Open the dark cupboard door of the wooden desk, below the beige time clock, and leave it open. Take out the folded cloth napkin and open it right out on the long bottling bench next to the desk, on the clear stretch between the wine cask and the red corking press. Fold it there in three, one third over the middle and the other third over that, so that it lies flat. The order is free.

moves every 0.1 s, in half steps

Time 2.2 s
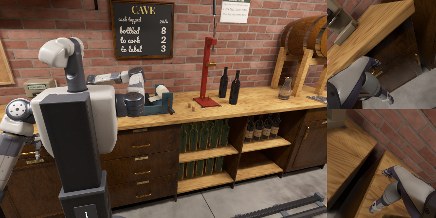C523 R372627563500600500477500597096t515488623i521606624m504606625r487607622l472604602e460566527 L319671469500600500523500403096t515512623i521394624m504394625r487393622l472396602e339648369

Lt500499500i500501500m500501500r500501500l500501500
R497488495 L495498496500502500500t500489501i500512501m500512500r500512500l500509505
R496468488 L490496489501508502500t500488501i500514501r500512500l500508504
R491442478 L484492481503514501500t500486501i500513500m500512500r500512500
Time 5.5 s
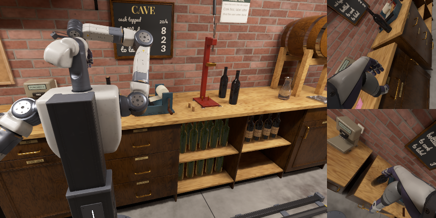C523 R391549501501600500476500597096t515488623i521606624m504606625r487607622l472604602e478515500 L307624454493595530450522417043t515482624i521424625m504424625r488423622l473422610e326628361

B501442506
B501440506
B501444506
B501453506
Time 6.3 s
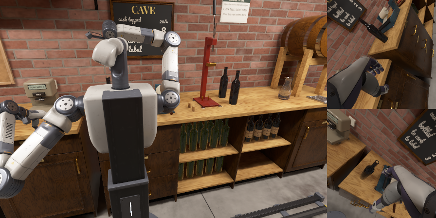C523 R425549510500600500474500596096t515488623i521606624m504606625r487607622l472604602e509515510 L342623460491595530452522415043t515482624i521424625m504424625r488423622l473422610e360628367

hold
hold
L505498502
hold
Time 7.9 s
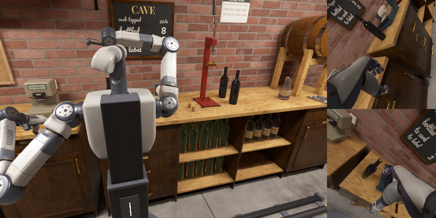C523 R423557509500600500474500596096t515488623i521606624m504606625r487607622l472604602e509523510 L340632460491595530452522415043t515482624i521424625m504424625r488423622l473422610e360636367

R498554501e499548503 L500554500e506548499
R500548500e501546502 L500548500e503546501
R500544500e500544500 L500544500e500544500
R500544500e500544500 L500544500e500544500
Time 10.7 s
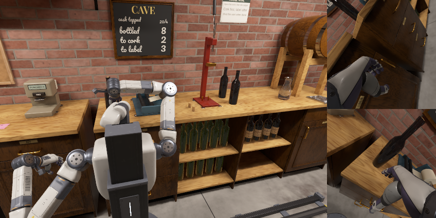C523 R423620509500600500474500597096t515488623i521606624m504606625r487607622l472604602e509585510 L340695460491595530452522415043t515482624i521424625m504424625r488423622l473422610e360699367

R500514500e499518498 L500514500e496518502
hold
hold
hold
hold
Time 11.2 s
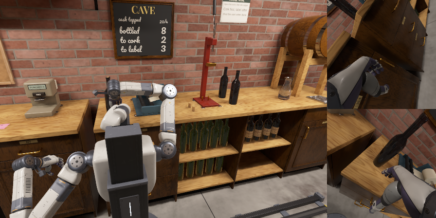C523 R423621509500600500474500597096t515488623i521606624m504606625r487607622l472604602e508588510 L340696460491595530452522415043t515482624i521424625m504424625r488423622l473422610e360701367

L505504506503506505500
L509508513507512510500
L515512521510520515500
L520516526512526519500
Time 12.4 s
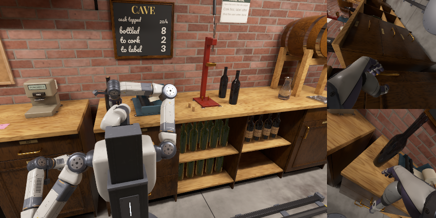C523 R423622509500600500474500597096t515488623i521606624m504606625r487607622l472604602e509588510 L351704476482579559411513455043t515482624i521424625m504424625r488423622l473422610e360709375

L520518530515530521500
L518520531515528519500
L514528540512526519500
L509538547510520515500
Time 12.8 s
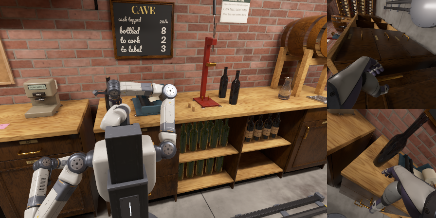C523 R423622509500600500474500597096t515488623i521606624m504606625r487607622l472604602e508588510 L355709483484570570403503475043t515482624i521424625m504424625r488423622l473422610e359712379

L500542552506512508500
L493542548
L492534538
L496526527500500500500
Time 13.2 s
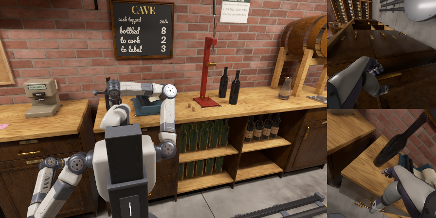C523 R423622509500600500474500597096t515488623i521606624m504606625r487607622l472604602e508588510 L354717493486567573402500481043t515482624i521424625m504424625r488423622l473422610e355714385

L497514513
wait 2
L500500500
hold
Lt500495500i500505500m500505500r500505500l500503500
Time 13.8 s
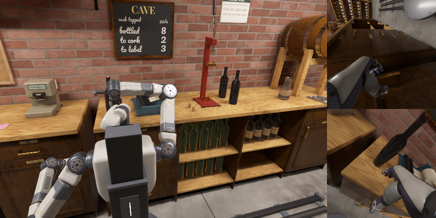C523 R423622509500600500474500597096t515488623i521606624m504606625r487607622l472604602e509588510 L354719495486567573402500481043t515482624i521424625m504424625r488423622l473422610e355714386

hold
Li500505500m500505500r500505500l500503500
Lt500496500i500505500m500505500r500505500l500503500
Li500505500m500505500r500505500l500503500
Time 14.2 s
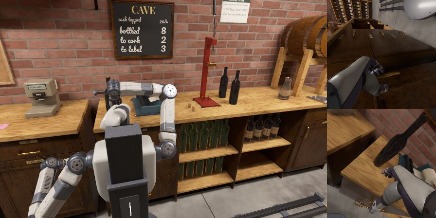C523 R423622509500600500474500597096t515488623i521606624m504606625r487607622l472604602e509588510 L354719495486567573402500481032t515477624i521430625m504430625r488429622l473425610e355714386

Lt500497500i500505500m500505500r500505500l500504500
Lt500496500i500505500m500505500r500505500l500504500
Li500505500m500505500r500505500l500504500
Lt499496500i500505500m500505500r500505500l500505500
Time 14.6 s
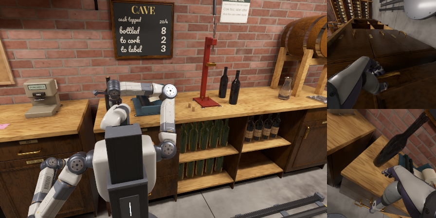C523 R423622509500600500474500597096t515488623i521606624m504606625r487607622l472604602e509588510 L354719495486567573402500481021t516473624i521436625m504436625r488436622l473430610e355714386

Lt499496500i500505500m500505500r500505500l500505500
Lt500496500i500505500m500505500r500505500l500506500
Lt500496500i500505500m500505500r500505500l500506500
Lt500496500i500506500m500505500r500505500l500506500
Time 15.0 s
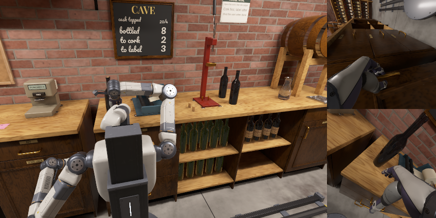C523 R423622509500600500474500597096t515488623i521606624m504606625r487607622l472604602e509588510 L354719495486567573402500481011t515468624i521442626m504443625r488442622l472437610e355714386

Lt500496500i500506500m500505500r500506500l500506500
Lt500495500i500501499m500505500r500505500l500506500
Lt500495500m500504500l500506500
Lt500495500
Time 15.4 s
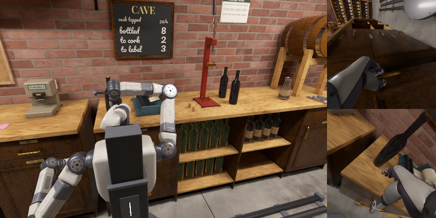C523 R423622509500600500474500597096t515488623i521606624m504606625r487607622l472604602e509588510 L354719495486567573402500481002t515463625i521444626m504449626r488448622l472445610e355714386

Lt500499500i500502500r500503500l500504499
Lt501488495i499509497m500503498r500504500l500504499
Lt503480491i499514495m500505497
Lt503477490i499515494m500505497
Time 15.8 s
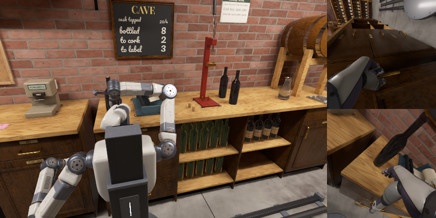C523 R423622509500600500474500597096t515488623i521606624m504606625r487607622l472604602e509588510 L353719495486567573402500480000t515459623i521446625m504451624r488452622l472450609e355714386

Lt503476488i499515493m501505497
Lt504475487i499516492m501506497
Lt504471484i499517491m501507496
L504498495t505469482i500519491
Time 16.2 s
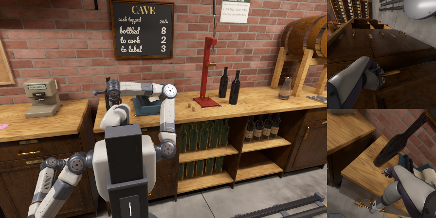C523 R423622509500600500474500597096t515488623i521606624m504606625r487607622l472604602e508588510 L353719495486567573402500481000t515456622i520448624m505453623r488453622l472450609e355714386

L504498491t505468480i500519490m500507495r500501499
L507498478t505468481i499520490m500508496l500501500
L510496463l501501500
L514496439498502501500
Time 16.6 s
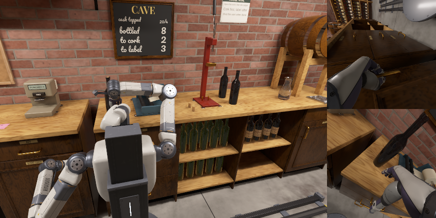C523 R423622509500600500474500596096t515488623i521606624m504606625r487607622l472604602e509588510 L354719490486567573402500481000t516456622i521448624m507453624r488454621l474450609e358714383

L513498412l499502500
L512498393500502500500t504467480r500499501
L510498384l498502500
L503498388499500498500l497503499
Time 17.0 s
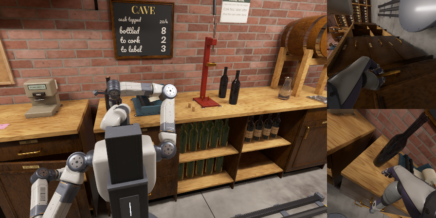C523 R423622509500600500474500596096t515488623i521606624m504606625r487607622l472604602e509588510 L356718468486566574402499483000t516456622i521448624m507454624r488453621l475449610e374710368

L499498388l496503499
L493498386498502496500t505466479e585486469
L489498387l495504499e578490480
L489498400
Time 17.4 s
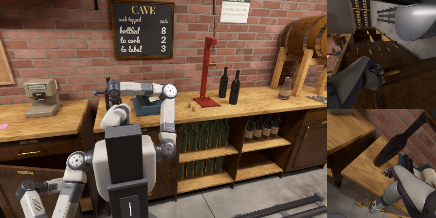C523 R423622509500600500474500597096t515488623i521606624m504606625r487607622l472604602e509588510 L354718445487566574401498485000t516457622i521449624m507454623r488453622l475447610e392707360

L490498420l493505499
L494498449497498495500t506465479
L499498476l492505499
hold
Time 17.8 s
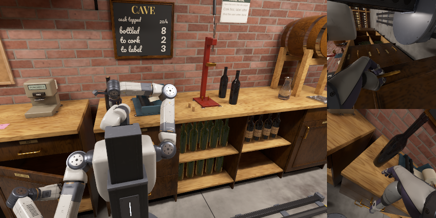C523 R423622509500600500474500597096t515488623i521606624m504606625r487607622l472604602e509588510 L352719437488566574401497486000t516458623i521450624m507455623r488453622l475447610e398703358

L502496499l491505499
Lt507464478
L500500500500500500500l490505499
hold
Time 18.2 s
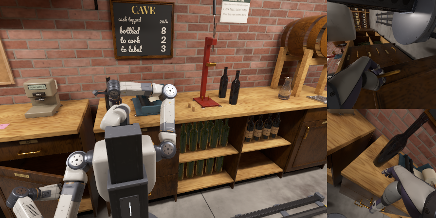C523 R423622509500600500474500597096t515488623i521606624m504606625r487607622l472604602e509588510 L352719437487565575401496487000t516457622i521450624m507455623r488453622l475447610e397704358

Ll489504499
Lt507465479
L500500500500500500500
Lt508465479l489504499
hold
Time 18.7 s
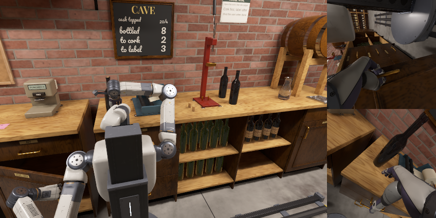C523 R423622509500600500474500596096t515488623i521606624m504606625r487607622l472604602e508588510 L352719437487565575401494488000t516457622i521449624m507455623r488453622l475447610e397704358

Lt507466478i499517490m498505496l489503499
Lt507469480i499516491l490503500
Lt503485492i500507497m498502499l497501500
Lt500504500i501498501m501498501l501500500
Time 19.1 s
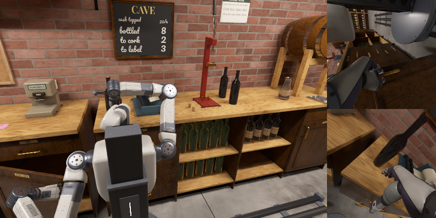C523 R423622509500600500474500597096t515488623i521606624m504606625r487607622l472604602e508588510 L352719437487565575401494488000t516457621i521448624m504455622r488453622l475447610e397704358

Lt500506500i501495501m502496502r500497500l501498499
Lt500507500i501493501m502494501r500495500l500496500
Lt499514501i500487501m502485502r499483500l496484500
Lt498515502i500485501m500484501r500482500l496480500
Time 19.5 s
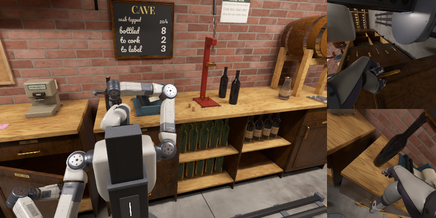C523 R423622509500600500474500597096t515488623i521606624m504606625r487607622l472604602e509588510 L352719437487565575401495487006t516465622i522440625m507447624r487446622l475442609e397704358

Lt499512502m499485501r501489500l497483499
Lm498489501r500491500l500493499
Lm498494501r500495500l500499500
Lm498497500l500501500
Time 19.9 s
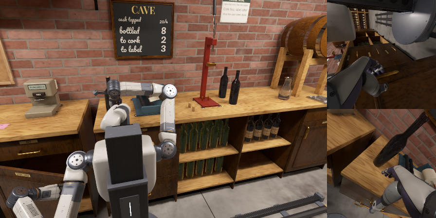C523 R423622509500600500474500597096t515488623i521606624m504606625r487607622l472604602e509588510 L352719437487565575401496487032t515477624i522429626m505431626r488431622l473426609e397704358

hold
Ll500501500
hold
Lt500499501i499501500
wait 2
Li500500499
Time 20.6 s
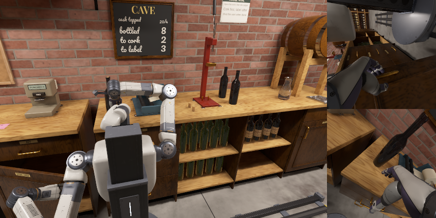C523 R423622509500600500474500597096t515488623i521606624m504606625r487607622l472604602e509588510 L352719437487565575401496487031t515476625i521430626m504430625r488430622l473427609e397704358

L501496497
L505484484499498498500
L509468469497496495500
L509444457493492490500
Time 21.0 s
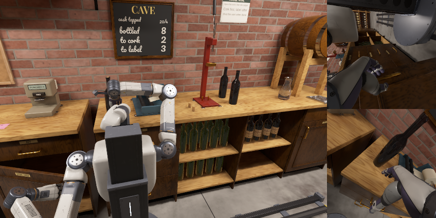C523 R423622509500600500474500597096t515488623i521606624m504606625r487607622l472604602e508588510 L353714432488567573401498485031t515476625i521430625m504430625r488430622l473427609e399701356

L502424461486488487500
L492418480477484485500e457460477
L482418500472482485500e424478492
L477420512469480484500e404484502
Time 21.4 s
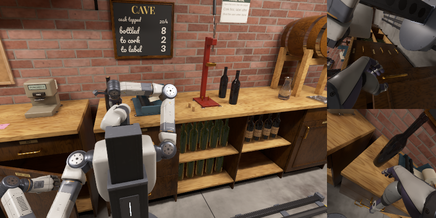C523 R423622509500600500474500597096t515488623i521606624m504606625r487607622l472604602e509588510 L351698428487579560404504474031t515476625i521430625m504430625r488430622l473427609e391694352

L477420516468480483500e392478509
L477422516468480483500e388474515
L478426523469480484500e384470524
L481438546469476484500e382474536
